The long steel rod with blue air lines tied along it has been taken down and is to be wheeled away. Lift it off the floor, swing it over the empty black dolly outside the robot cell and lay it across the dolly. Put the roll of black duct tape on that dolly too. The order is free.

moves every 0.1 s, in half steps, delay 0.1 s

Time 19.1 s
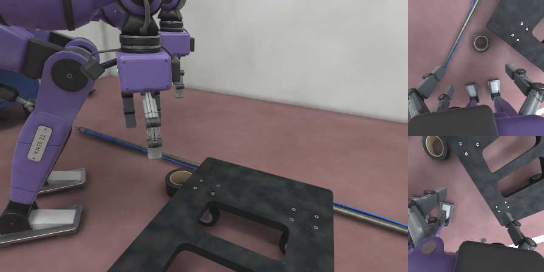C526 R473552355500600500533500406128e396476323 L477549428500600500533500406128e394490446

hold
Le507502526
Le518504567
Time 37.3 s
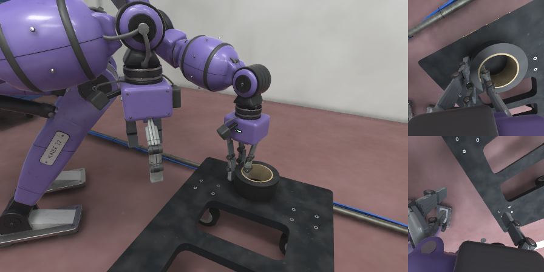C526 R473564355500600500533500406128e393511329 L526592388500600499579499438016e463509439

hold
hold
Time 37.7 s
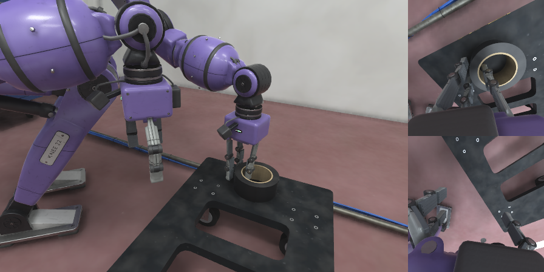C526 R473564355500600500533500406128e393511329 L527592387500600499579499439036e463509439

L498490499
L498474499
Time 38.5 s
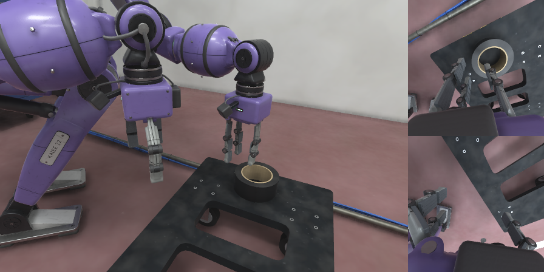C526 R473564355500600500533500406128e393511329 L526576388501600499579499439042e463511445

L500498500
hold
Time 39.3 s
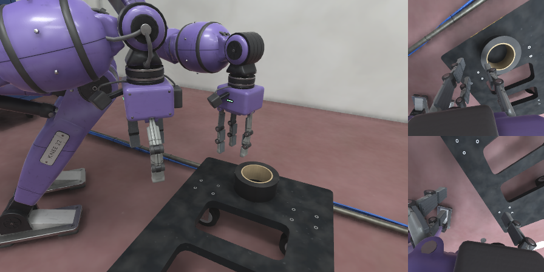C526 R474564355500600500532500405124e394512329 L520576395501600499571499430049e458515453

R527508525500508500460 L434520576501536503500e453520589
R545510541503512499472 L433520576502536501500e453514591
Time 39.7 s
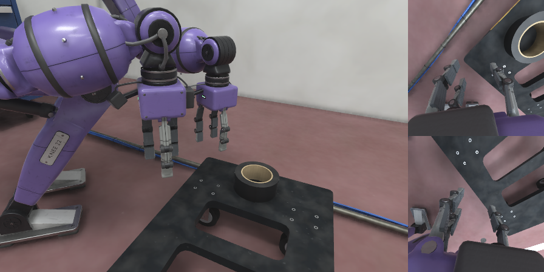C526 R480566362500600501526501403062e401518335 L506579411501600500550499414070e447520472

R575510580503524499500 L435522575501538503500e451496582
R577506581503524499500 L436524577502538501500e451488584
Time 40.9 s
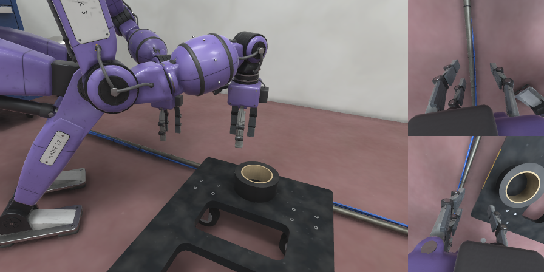C526 R530578413503600505471506404062e454529372 L465600461500600499469500405070e416505521

R552586546505522498500 L479542524502520501500
R532592530503516497500 L492526510502510501500
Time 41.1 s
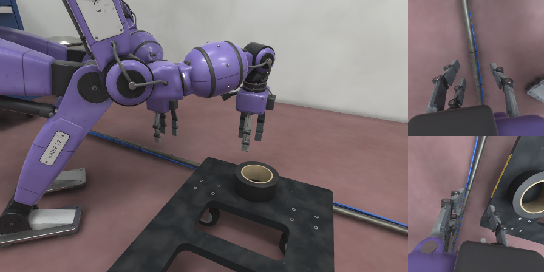C526 R537586419502600506462507408062e460527378 L461605466500600499459499409070e413503523

R515590516503510497500
R506580508 L500500500500500500500
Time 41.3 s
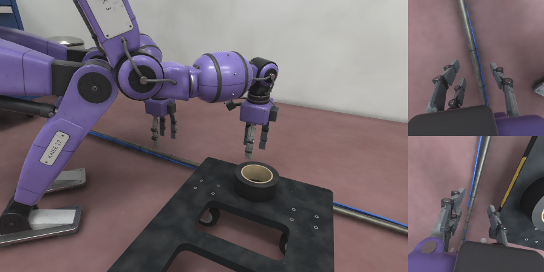C526 R541596423503600507456507410062e464526382 L459609467500600500455500411070e413504523

R499564502
R498536499
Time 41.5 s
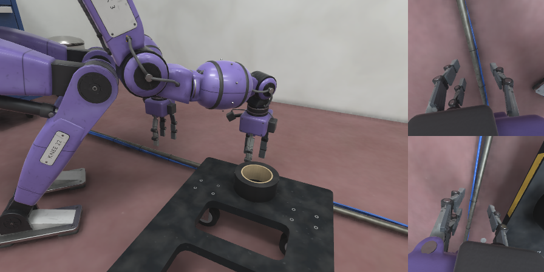C526 R542605425503600507454508411062e466525383 L460609467500600500455500411070e413504523

hold
hold
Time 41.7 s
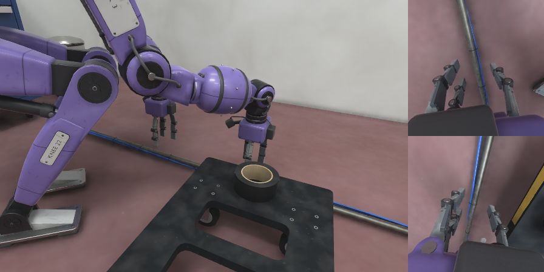C526 R541609425504600508455508411062e467525384 L459609467500600500455500411070e413504523

hold
R501520503 L502518501
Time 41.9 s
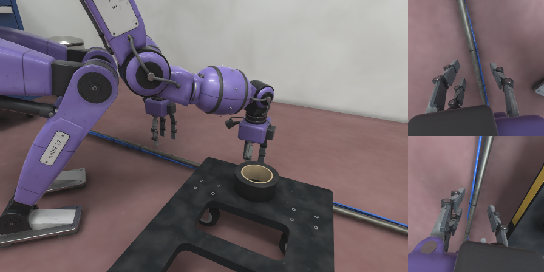C526 R541609425504600508455509411062e466525383 L459609467500600500455500411070e413504523

R504540506503500499500 L501540503
R506554506503500497500 L499556504
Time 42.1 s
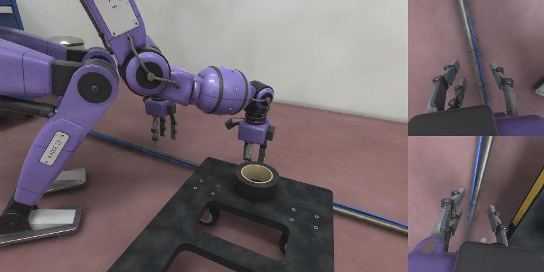C526 R541611425504600508455509411062e467524384 L460610467500600500455500411070e413504522

R506560506503498497500 L499560504
R504560506 L499558502
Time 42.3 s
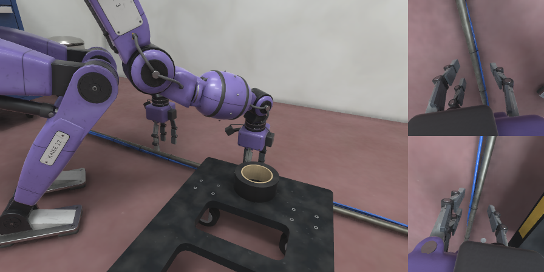C526 R542618426505599509455511411062e472522386 L459618468499600500455500411070e414508518

R504552506 L500552500
R502540505 L500542500
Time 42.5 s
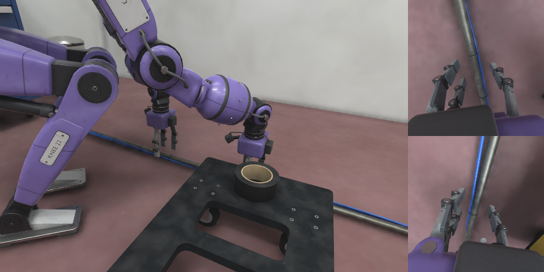C526 R543625426505599510456511411062e477520388 L460624468499600500455500411070e414511515

R502528505 L498530499
R501514503 L498516499
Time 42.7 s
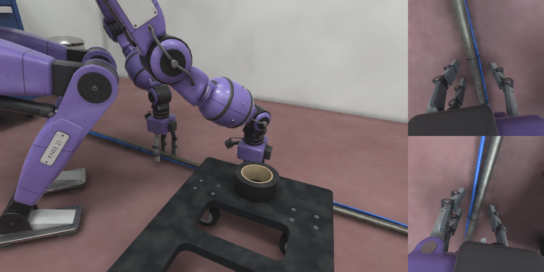C526 R543628427505599510456511411062e479519389 L460628468499600500455500411070e415512513

hold
hold
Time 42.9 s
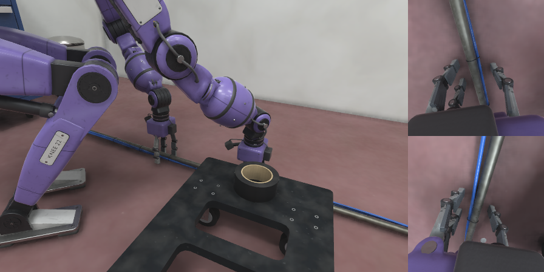C526 R543629427505599509455510411063e481517390 L459630468500600500455500411070e415513512

R500510500503500499460 L500500500500498500460
R500510500503500499460 L500500500500498500460
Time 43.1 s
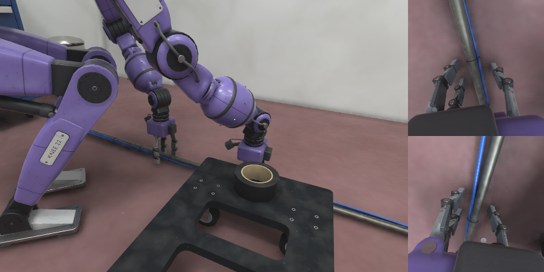C526 R543629427504600509455510411063e481517391 L459630468500600500455500411070e415513512

R500508500503500497460 L500500500500500500460
hold
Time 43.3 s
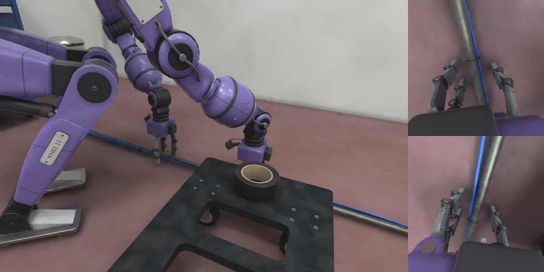C526 R543629427504600508455509411063e481517390 L459630468500600500455500410069e414513512

L500500500500500500460
R504508508505500498460 L500504500500500500460
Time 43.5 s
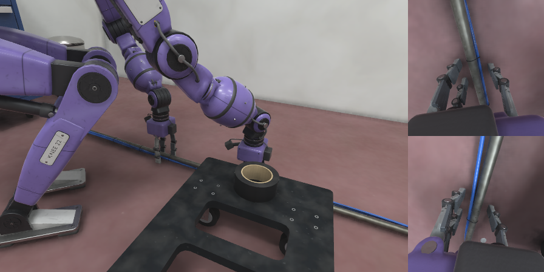C526 R543629426504600508455509411056e481517390 L459629468500600500455500411050e414512512

R502510507505500498460 L500502500500500500468
hold
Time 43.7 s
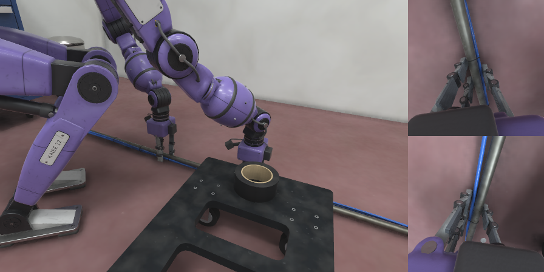C526 R543629427505600508456510411030e481517390 L459630468500600500455500411030e415513512

hold
hold
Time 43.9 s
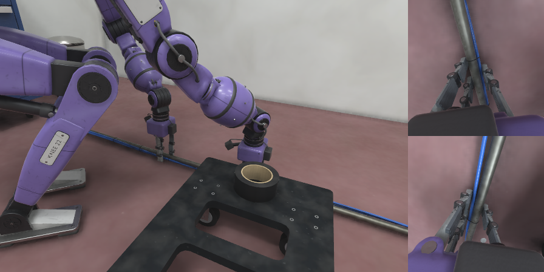C526 R543629427505599509456510411030e481517390 L459630468500600500455500411026e414513512

hold
hold
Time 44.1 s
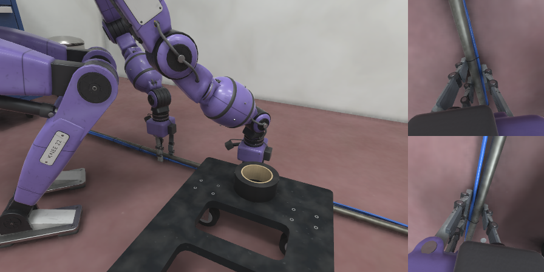C526 R543629427505599509457510411030e481517390 L459630468500600500455500411026e415512512

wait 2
R498496499492504506500 L501490503e503492510
R500480500481504510500 L501478503
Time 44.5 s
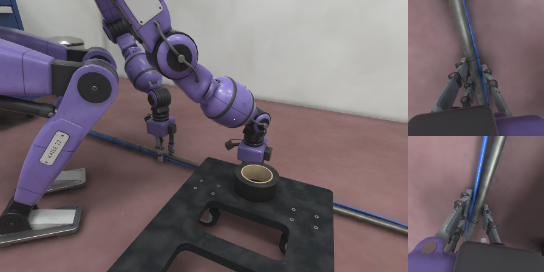C526 R543629427505600508457510410030e482516391 L459630468500600500455499411026e415512513

R500460500484504509500 L502458501
R502442501 L502444501
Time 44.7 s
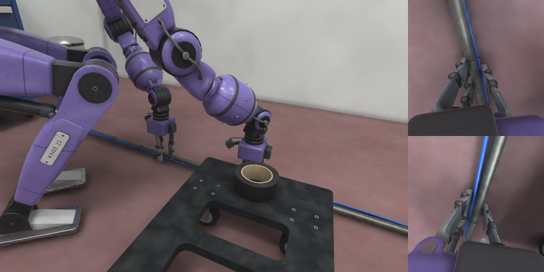C526 R543627427501600501457502410030e483515393 L459627468499600499454499411026e415510515

R501430503497506501500 L502438505
R500412506 L502436507
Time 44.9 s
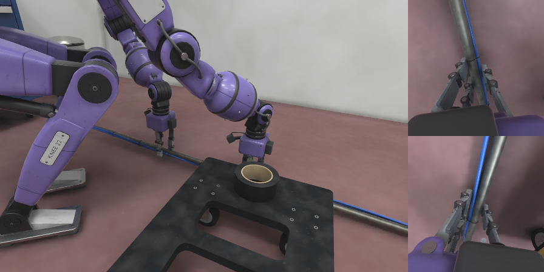C526 R542622427500600501456500410030e478519390 L459620468498600501453500412026e414507519

R498418506 L500442506499498497500
R498436506500506500500 L498454506
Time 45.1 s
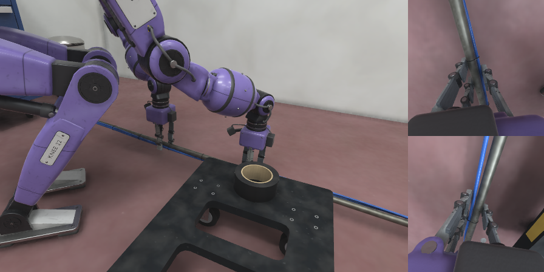C526 R542616427500600500456500410030e475520389 L459615469499600500453500412026e413506521

R499464504 L499474502
hold
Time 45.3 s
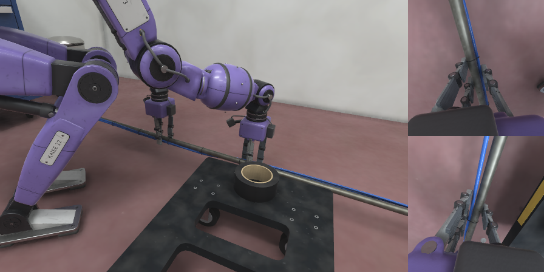C526 R542610427501600500455500411030e471522388 L459610470499600500452500412026e412503524

L501500498
hold
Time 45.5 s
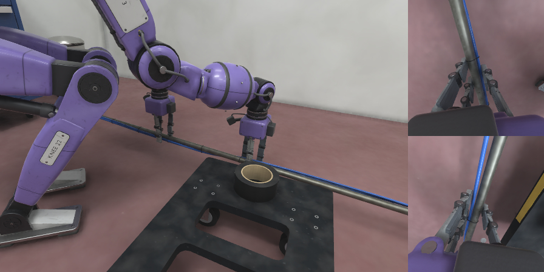C526 R542609427500600500455500411030e471522388 L459608470499600500452500412025e413502524

R501482503 L500496500
R499466502 L499480502501498498500e502488511
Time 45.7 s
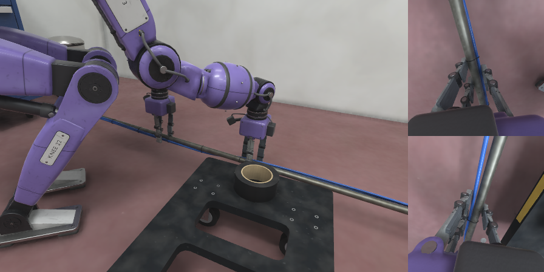C526 R542609427500600500455500411029e471522388 L459608470499600500453500412025e412502524

R496448501500508500500 L498462506500500500500
R491432495500510500500 L497444509500502500500
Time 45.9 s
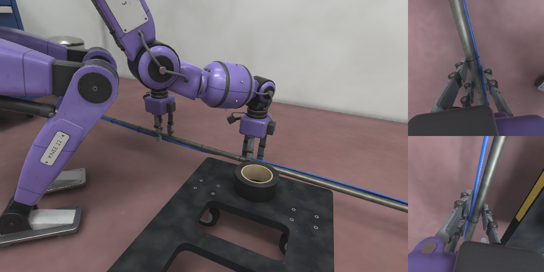C526 R542605428501600501455501411030e469523387 L459606470500600500452500412025e413500527

R488422492499512502500 L495430513500504500500
R484408486497514501500 L495418515500508500500
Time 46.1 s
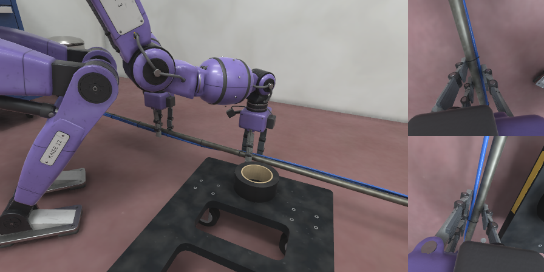C526 R540599427500600501453501412030e466524386 L458599471499600500450500413025e412496530

R478398479498518499500e472510488 L495410515498510499500
R472396467498522499500e476514462 L497406514499514497500
